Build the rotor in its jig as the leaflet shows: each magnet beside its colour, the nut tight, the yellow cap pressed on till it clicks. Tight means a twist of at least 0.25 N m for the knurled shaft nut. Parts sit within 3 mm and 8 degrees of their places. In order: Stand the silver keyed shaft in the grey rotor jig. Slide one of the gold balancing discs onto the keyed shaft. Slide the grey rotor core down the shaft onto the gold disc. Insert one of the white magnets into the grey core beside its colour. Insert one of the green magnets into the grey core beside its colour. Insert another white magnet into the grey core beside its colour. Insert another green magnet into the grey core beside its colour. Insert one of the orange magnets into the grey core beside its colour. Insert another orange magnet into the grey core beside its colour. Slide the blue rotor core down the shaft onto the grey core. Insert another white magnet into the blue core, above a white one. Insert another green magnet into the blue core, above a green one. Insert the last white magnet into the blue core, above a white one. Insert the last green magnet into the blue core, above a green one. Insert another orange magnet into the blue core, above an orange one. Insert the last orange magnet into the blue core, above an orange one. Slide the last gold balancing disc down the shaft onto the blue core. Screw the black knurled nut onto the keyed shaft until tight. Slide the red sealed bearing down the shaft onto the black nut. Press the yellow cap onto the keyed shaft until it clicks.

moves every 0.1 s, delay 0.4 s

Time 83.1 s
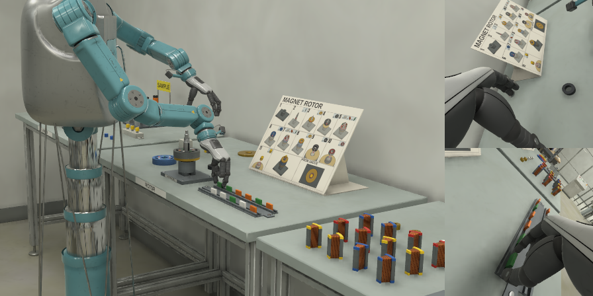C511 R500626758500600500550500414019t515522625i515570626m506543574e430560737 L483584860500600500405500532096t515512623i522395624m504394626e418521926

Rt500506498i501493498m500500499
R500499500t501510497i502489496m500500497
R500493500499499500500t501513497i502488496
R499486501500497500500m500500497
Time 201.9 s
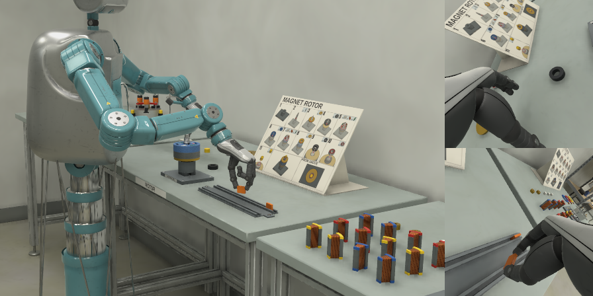C511 R515615712500600500589500455011t515527624i516563626m506544566e428572689 L483609859500600500406500533096t515513623i522394624m504394625e415562925

R483484547501464500500
R482485547500464500500
R482485547500464500500
R482485548501463501500
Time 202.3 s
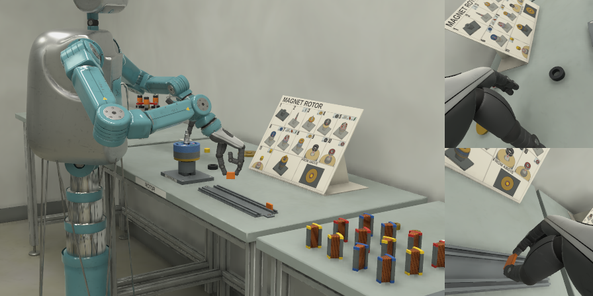C511 R506609734500600500599500512011t515527624i516563626m506544564e426567684 L483610859500600500406500533096t515513623i522394624m504394625e415562925

R482486548501463501500
R481486548501464500500
R480487548501464500500
R480487548501464501500t502513497i501488496
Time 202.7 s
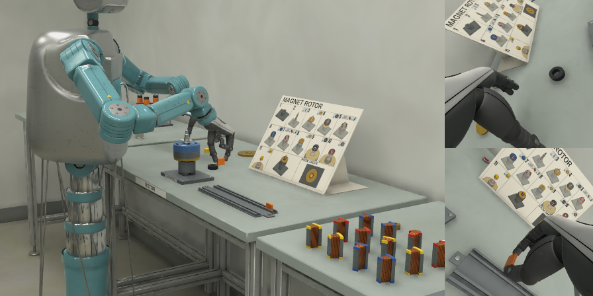C511 R500603751500600499584500555012t515527624i516563626m506545563e429566685 L483609859500600500406500533096t515513623i522394624m504394625e415562925

R480488548500464501500
R480489547500465500500
R479492546500466500500
R480495543501468500500
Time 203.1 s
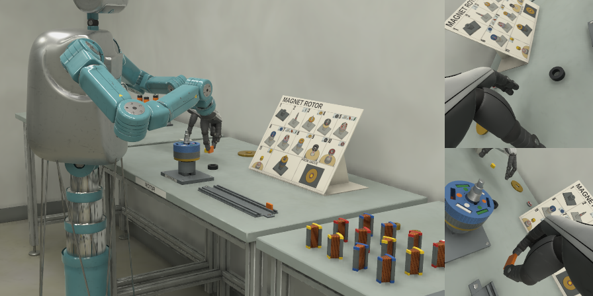C511 R492598771500600500545500589012t515527624i516563626m506545563e439566692 L483609859500600500406500533096t515513623i522394624m504394625e415562925

R484499534501475500500
R489503523500483500500
R494503511500491500500
hold
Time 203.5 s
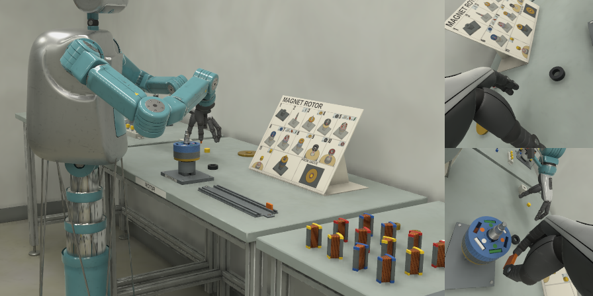C511 R483594791500600500495500600012t516527625i515563625m506545563e451566707 L483609859500600500406500533096t515513623i522394624m504394625e415562925

hold
hold
hold
hold
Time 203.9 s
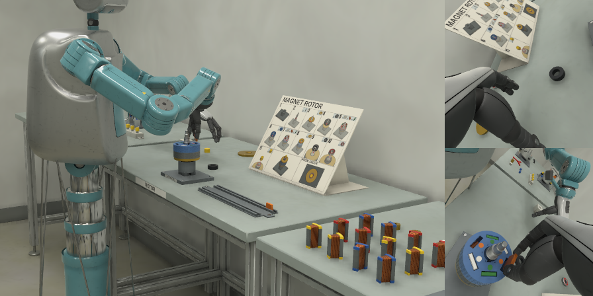C511 R479594799500600500474500596012t516527625i515563625m506545563e456566717 L483609859500600500406500533096t515513623i522394624m504394625e415562925

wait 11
R500503501500498499500
R500506501500497498500
R500507500
R500507500
R500507500
R500506500
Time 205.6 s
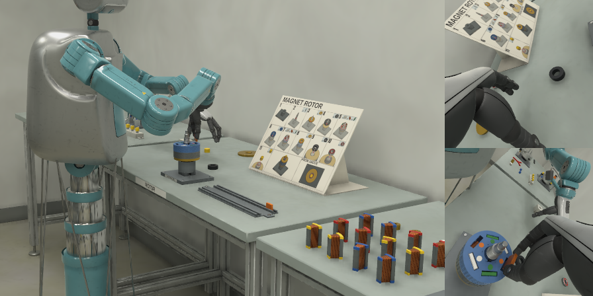C511 R479595799501600500473500596012t516527625i515563625m506545563e456566717 L483609859500600500406500533096t515513623i522394624m504394625e415562925

R500504500
Rt500513497
hold
hold
